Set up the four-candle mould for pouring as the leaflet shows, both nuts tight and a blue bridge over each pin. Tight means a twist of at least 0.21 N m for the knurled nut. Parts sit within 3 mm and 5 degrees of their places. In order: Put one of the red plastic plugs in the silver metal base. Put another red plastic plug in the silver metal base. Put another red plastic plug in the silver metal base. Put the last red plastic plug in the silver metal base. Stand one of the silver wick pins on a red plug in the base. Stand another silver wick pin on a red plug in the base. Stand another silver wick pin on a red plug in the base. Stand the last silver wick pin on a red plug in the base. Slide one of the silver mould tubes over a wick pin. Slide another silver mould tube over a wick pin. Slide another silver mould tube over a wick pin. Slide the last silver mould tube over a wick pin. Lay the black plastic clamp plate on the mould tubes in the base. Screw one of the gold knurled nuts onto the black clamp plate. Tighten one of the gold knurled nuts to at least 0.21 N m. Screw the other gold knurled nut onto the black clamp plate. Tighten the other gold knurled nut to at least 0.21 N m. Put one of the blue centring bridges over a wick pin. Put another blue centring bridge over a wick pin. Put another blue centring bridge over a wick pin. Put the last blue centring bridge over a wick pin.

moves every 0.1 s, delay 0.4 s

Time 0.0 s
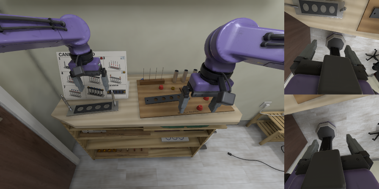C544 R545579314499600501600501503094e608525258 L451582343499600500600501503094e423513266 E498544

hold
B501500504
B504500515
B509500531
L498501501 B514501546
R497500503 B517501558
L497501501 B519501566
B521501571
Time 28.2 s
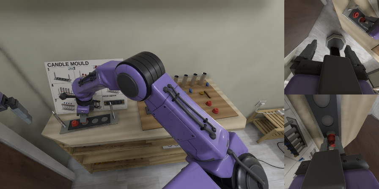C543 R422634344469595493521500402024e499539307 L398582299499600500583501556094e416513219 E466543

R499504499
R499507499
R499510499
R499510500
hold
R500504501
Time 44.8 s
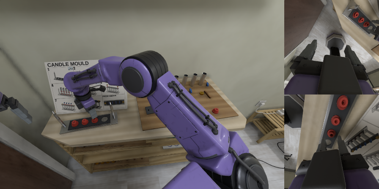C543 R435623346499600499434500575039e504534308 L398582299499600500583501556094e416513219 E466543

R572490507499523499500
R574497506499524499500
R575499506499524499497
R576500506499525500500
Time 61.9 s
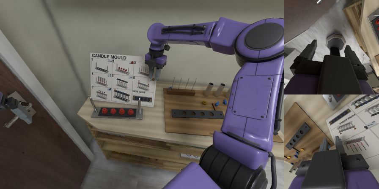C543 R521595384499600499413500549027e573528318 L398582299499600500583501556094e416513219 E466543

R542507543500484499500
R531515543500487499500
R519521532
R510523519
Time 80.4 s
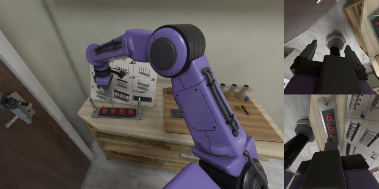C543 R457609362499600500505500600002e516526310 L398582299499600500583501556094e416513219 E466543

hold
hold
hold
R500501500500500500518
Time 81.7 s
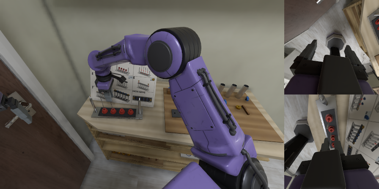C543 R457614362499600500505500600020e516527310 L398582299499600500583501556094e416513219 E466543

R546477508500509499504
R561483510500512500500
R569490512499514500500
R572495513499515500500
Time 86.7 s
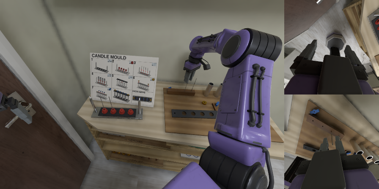C543 R572614403499600501581500558026e566532323 L398582299499600500583501556094e416513219 E466543

R500499500
hold
hold
R500500500
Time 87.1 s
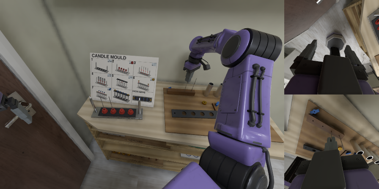C543 R572614403499600501581500558002e566532323 L398582299499600500583501556094e416513219 E466543

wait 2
R500491500
R500481500
R500468500
R498461497
R484468485500495500500
R468479472500491500500
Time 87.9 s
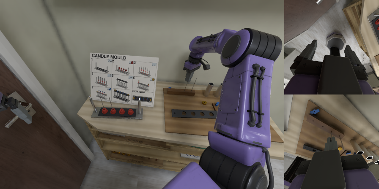C543 R572613403499600501581501558002e566531323 L398582299499600500583501556094e416513219 E466543

R454491460499487500500
R447497454499485500500
R445499450499484500500
R445500449499483500500
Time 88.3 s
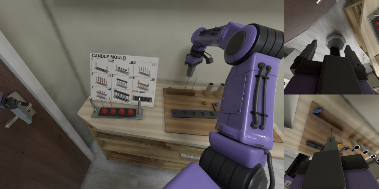C543 R569603401499600501580500560002e565525318 L398582299499600500583501556094e416513219 E466543

R445501448499483500500
R443501448499483500500
R442502448499483500500e472480466
R441502450499483500500e458482465
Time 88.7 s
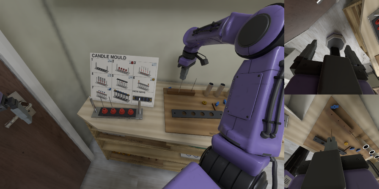C543 R554601387499600501569500572002e561516307 L398582299499600499583501556094e416513219 E466543

R440502453499483501500e449485465
R438502457499483501500e449490467
R435500463500483501500e457495474
R432500469500483500500
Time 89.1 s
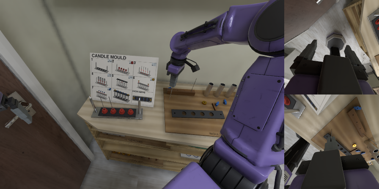C543 R536601371500600500555500584002e553509296 L398582299499600499583501556094e416513219 E466543

R428500476499483501500
R425501482499483501500
R423501490499483501500
R423501497500484501500
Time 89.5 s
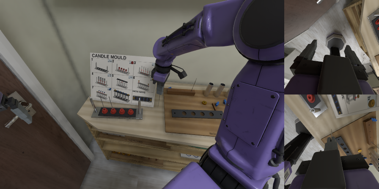C543 R517602358500600500539500592002e539507287 L398582299499600500583501556094e416513219 E466543

R425501504500485501500
R430502508500487501500
R444505508500489501500
R460508506500492501500
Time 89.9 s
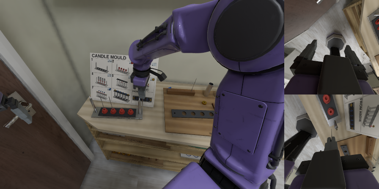C543 R494602352500600500521500598002e530509288 L398582299499600500583501556094e416513219 E466543

R477507504
hold
hold
hold
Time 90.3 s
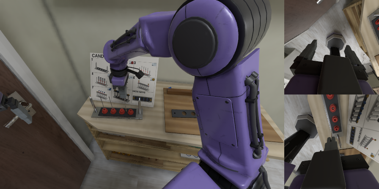C543 R473602354500600499508501600002e521514294 L398582299499600500583501556094e416513219 E466543

hold
hold
hold
R500502507
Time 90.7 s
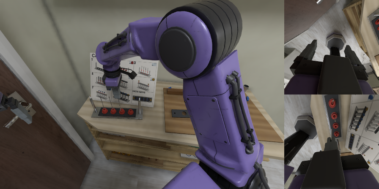C543 R469604355499600500505500600002e519516296 L398582299499600500583501556094e416513219 E466543

R501504513
R501506517
R501506518
R500507512
R500508507
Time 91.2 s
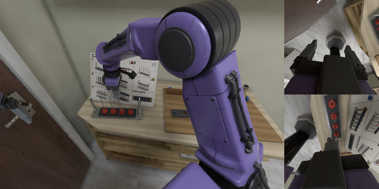C543 R469604357499600499505501600002e519516297 L398582299499600500583501556094e416513219 E466543

R500513502e494504502
R500516500
R500520499
R500520499
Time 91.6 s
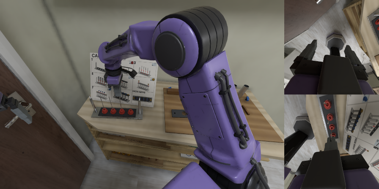C543 R469606361499600499505501600002e518519301 L398582299499600500583501556094e416513219 E466543

R501515499
hold
hold
hold
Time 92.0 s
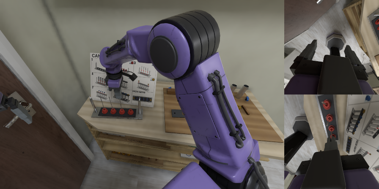C543 R469612361499600499505501600002e516520302 L398582299499600500583501556094e416513219 E466543

hold
R500500500
R500500500500500500518
hold
hold
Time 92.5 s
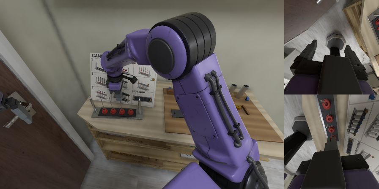C543 R470614361499600500505500600002e516521302 L398582299499600500583501556094e416513219 E466543

hold
R500499500
R500495500
R501490500
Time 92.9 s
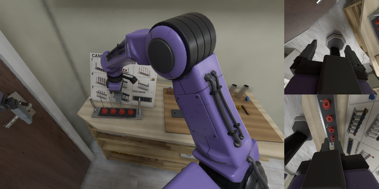C543 R469614361499600500505500600020e516521302 L398582299499600500583501556094e416513219 E466543

R501484500
R503479501500501500500
R516476506500504500500
R532476512500508500504
R549481517500511500500
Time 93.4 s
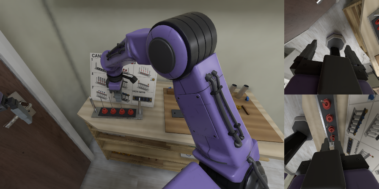C543 R470613361499600500505500600020e517520301 L398583299499600500583501556094e416513219 E466543

R560487520499513500497
R566491521499514500500
R567493521500515500500e526492501
R568494522500515499500
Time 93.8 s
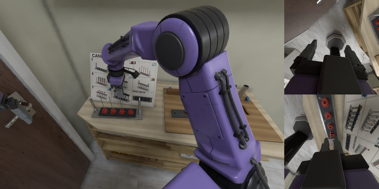C543 R475605363499600500510500600024e522517300 L398583299499600500583501556094e416513219 E466543

R567495523500515499500
R567496523500515499500
R567496523500515500505
R567496523500516500500
